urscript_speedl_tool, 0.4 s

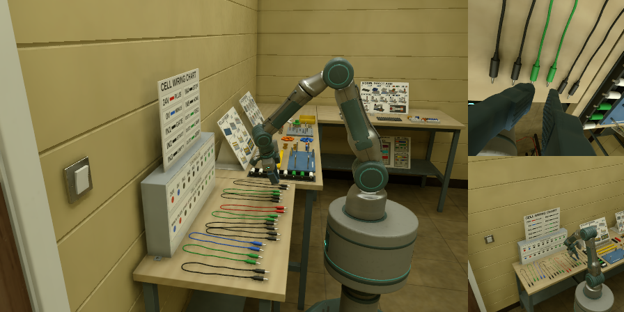R 186 625 1446, 30 90 33, 14 -38 91, 16. Base. Camera 716, 0 34 94, 100 0 0

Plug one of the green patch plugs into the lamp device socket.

speedl(in_tool([0.016, -0.026, 0.062, 0.00, 0.00, 0.00]), a=5)
rq_move(209)
set_base([0.000, 0.000, 0.000])
